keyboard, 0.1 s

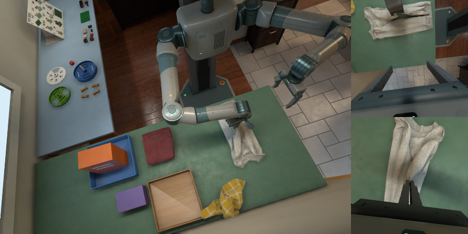R 185 1156 396, 0 100 0, -92 0 -39, 4. L 412 980 490, 0 100 0, -30 0 95, 120. Base. Camera 1244, -15 91 38, 99 16 0

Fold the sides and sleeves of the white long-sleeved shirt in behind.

R> a3 f1 s1 x4
